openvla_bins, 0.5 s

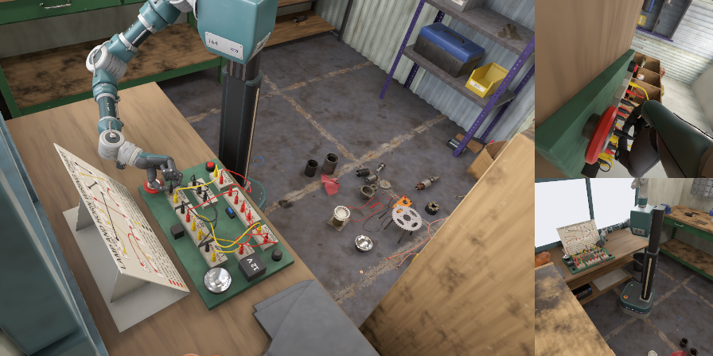R -282 36 1185, 50 85 -20, 81 -36 47, 0, tips 18 35 107, 19 56 107, 7 45 63, -10 43 56, -22 42 51. Base. Camera 1791, 14 -66 -74

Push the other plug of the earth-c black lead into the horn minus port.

128 128 128 128 128 128 0 128 128 128 128 128 128 128 128 128 128 128 128 128 128 128 128 128 128
